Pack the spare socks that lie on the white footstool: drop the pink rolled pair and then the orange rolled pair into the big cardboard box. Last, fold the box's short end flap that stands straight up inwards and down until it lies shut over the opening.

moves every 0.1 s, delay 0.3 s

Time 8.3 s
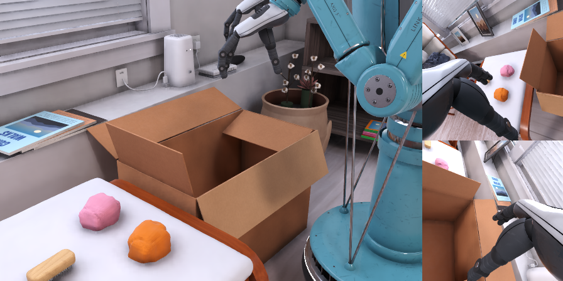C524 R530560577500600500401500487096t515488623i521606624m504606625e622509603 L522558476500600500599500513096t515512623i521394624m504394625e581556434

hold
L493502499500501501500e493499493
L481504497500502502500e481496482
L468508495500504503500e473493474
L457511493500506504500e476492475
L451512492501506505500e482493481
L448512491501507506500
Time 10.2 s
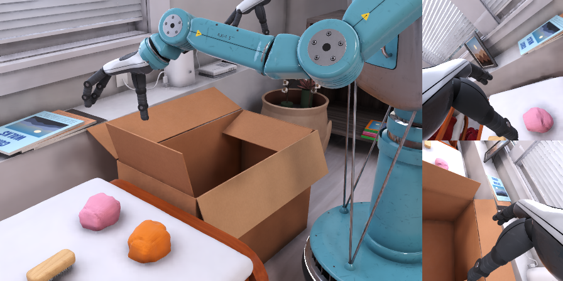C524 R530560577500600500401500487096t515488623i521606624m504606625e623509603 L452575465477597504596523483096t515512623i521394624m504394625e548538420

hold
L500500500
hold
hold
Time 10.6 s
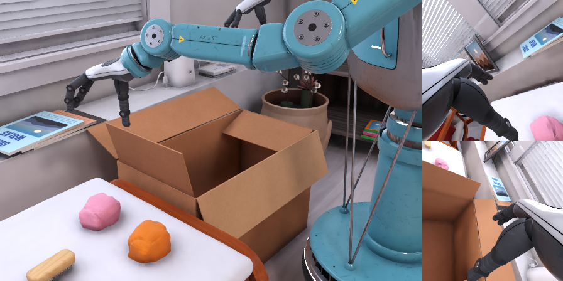C524 R530560577500600500401500487096t515488623i521606624m504606625e622509603 L443577464473596506594527479096t515512623i521394624m504394625e543532421

R500502500 L500502500
R500508500e501512496 L501509500e502513502
R500515500500500499500e501522492 L501517500e502525503
R499521500e501531488 L500524500500500499500e501531502
R498527501500500498500e499532489 L499526500e500531503
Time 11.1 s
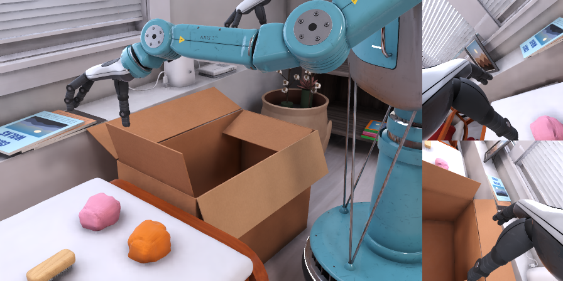C524 R530561577500600500401500487096t515488623i521606624m504606625e622509603 L443577463473596506594528479096t515512623i521394624m504394625e543532422

R499529500500500497500e495525494 L500525500e501531502
R499527500501500497500e494518498 L500522500e500530500
R499526500501500497500e494516499 L500520500e500529500
R499526500500500497500e493515500 L500520500e500529500
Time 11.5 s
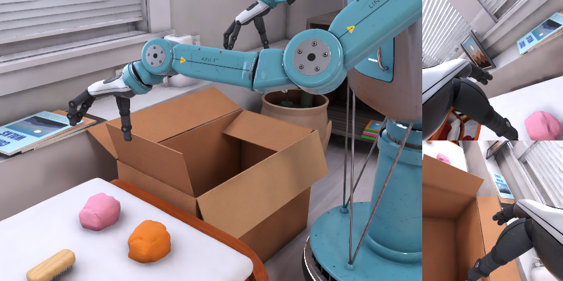C524 R530570577502600500401502487096t515488623i521606624m504606625e622520599 L443587463474596506594527479096t515512623i521394624m504394625e544544423

R499526500500500497500e493515500 L500520501e499529500
R499525500501500497500e493515499 L500520500e499529500
R499525500501500497500e493515499 L500520500e500529501
R500524500500500497500e493515499 L500519500e499528501
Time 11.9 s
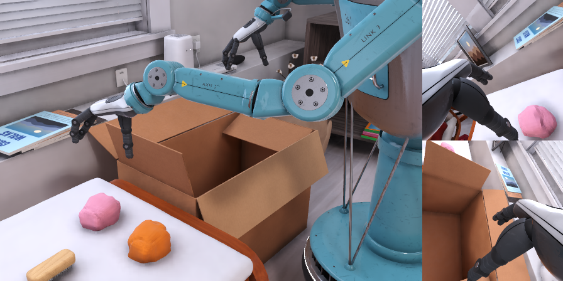C524 R530582577507600501401507487096t515488623i521606624m504606625e620528599 L443597463474596506594527479096t515512623i521394624m504394625e544557423

R500524500500500496500e493515499 L500518500e499528501
R500525500500500496500e493515500 L500518500e500528502
R499525500501500497500e493514500 L500519500e500528503
R500522500501500497500e494513499 L500515500e500527503
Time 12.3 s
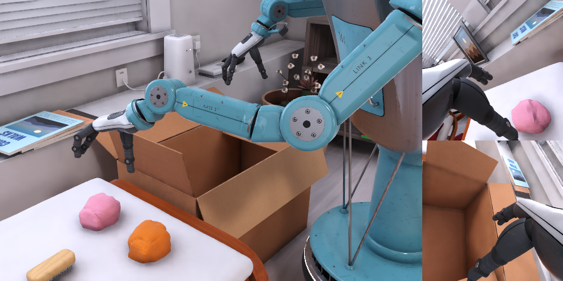C524 R529593577512599501402512487096t515488623i521606624m504606625e617534598 L443605463474596506594527479096t515512623i521394624m504394625e544569423

R500515499e496511498 L499509500500500501500e500525503
R500507500500500499500e499505498 L499502500e500514504
L500499500
hold
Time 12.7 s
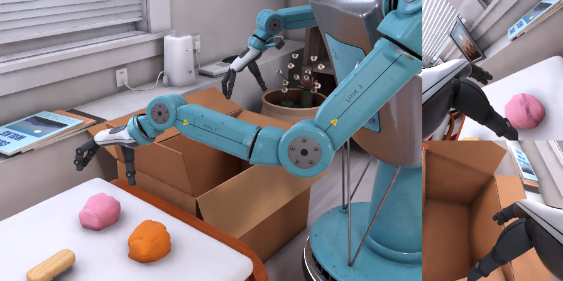C524 R530603577517599502402517487096t515488623i521606624m504606625e614541598 L443613463474596506594527479096t515512623i521394624m504394625e544581424

hold
hold
L497511501e497498497
L494524503e493496493
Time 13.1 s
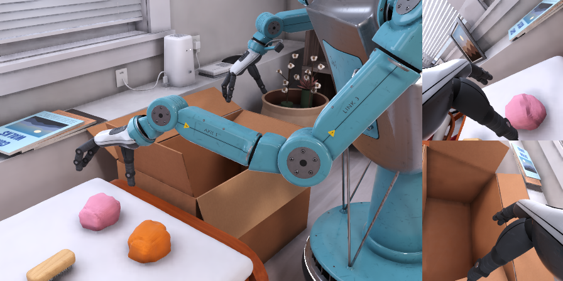C524 R530605577518598502402518487096t515488623i521606624m504606625e614542598 L443613463473596506594528479096t515512623i521394624m504394625e544585425

L490536503e488492492
L488542503e483488495
L489540502e482485500
L491534502t500498501i500502501m500503500e483484506
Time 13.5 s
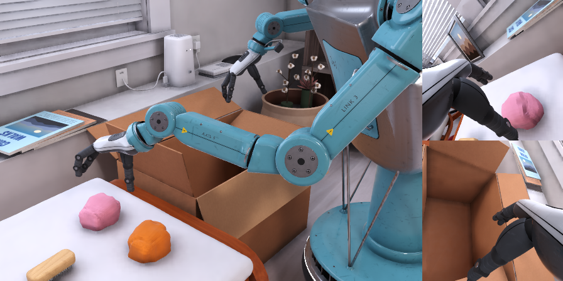C524 R530605577518598502402518487096t515488623i521606624m504606625e614542598 L442618464473596506594528479096t515512623i521394624m504394625e542584424

L492527502t500492501i500508501m500508500e484485510
L494521501t500489501i500511501m500512500e486487512
L497512500t500488500i500513500m500512500e492492508
Lt500485501i500511500m500512500
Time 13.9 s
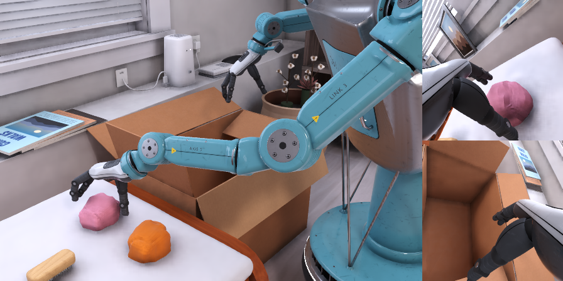C524 R530605577518598502402518487096t515488623i521606624m504606625e614542598 L437635465473596506594527479096t515512623i521395624m504394625e535578424

Lt501485501i500511500m500512500
L500505499t500485500i500512500m500512500
Lt501485500i500512500m500512500
Lt500485501i500512500m500512500
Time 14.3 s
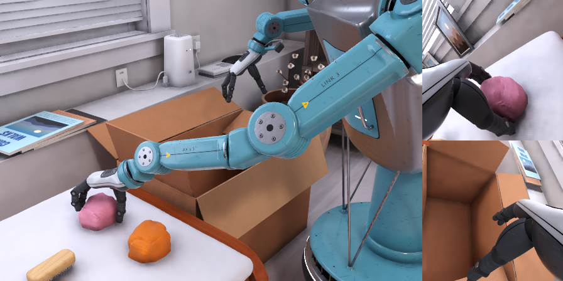C524 R530605577518598502402518487096t515488623i521606624m504606625e614542598 L436639466474596506594527479078t515502624i521410625m504409625e531574427

Lt501498501i500512500m500512500
Lt500496501i500501500m500506500
Lt501490500i500503499m500501499
L502503499t501484500i500506499m500502499
